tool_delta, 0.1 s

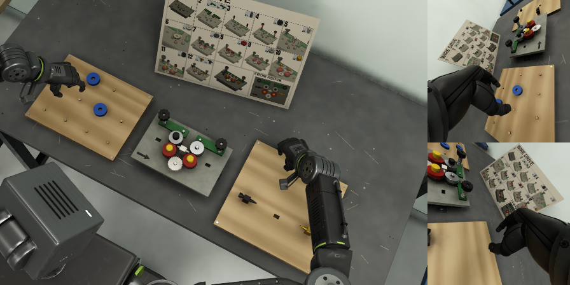R 282 1270 445, -1 100 1, -30 -1 95, 16, tips 12 19 104, 13 60 106, 5 37 62, -8 34 55, -18 33 50. L -279 1248 611, 0 100 0, -95 0 -31, 28, tips 12 -12 104, 12 -67 105, 5 -37 62, -8 -34 55, -18 -33 50. Base. Camera 1396, 7 93 36, 100 -8 0

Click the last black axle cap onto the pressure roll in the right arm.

R439464509500499500501t500501500i500500500m500500500r500500500l500500500 L500500500500500500501t500500500i500500500m500500500r500500499l501500499 B500500500
